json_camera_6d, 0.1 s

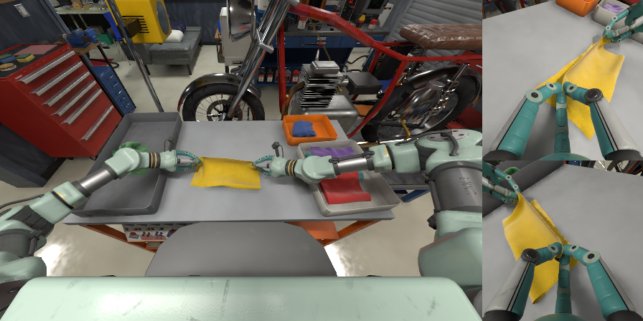R 66 17 689, -72 -6 69, 69 4 73, 0, tips 0 -9 148, 3 5 147, -4 6 146. L -194 2 697, 78 2 63, 63 3 -78, 0, tips 0 8 148, 5 -4 148, -5 -5 148. Base. Head 0 52. Camera 1486, 0 -61 -79
{"right": {"position": [0.066, 0.017, 0.689], "rotation": [0.075, -0.997, -0.010, 0.687, 0.044, 0.726], "gripper": 0.000, "thumb": [0.000, -0.009, 0.148], "index": [0.003, 0.005, 0.147], "middle": [-0.004, 0.006, 0.146]}, "left": {"position": [-0.194, 0.002, 0.697], "rotation": [0.032, -0.999, -0.015, 0.627, 0.032, -0.779], "gripper": 0.000, "thumb": [0.000, 0.008, 0.148], "index": [0.005, -0.004, 0.148], "middle": [-0.005, -0.005, 0.148]}, "base": [0.000, 0.000, 0.000], "head": [0.000, 0.907]}

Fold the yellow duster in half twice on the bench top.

{"right": {"position": [0.066, 0.017, 0.693], "rotation": [0.082, -0.997, 0.016, 0.690, 0.068, 0.720], "gripper": 0.010, "thumb": [0.000, 0.009, 0.138], "index": [-0.014, -0.008, 0.134], "middle": [0.012, -0.007, 0.134]}, "left": {"position": [-0.195, 0.003, 0.702], "rotation": [0.030, -0.999, 0.013, 0.636, 0.009, -0.772], "gripper": 0.013, "thumb": [0.000, -0.011, 0.137], "index": [-0.015, 0.008, 0.133], "middle": [0.015, 0.009, 0.133]}, "base": [0.000, 0.000, 0.000], "head": [-0.001, 0.907]}
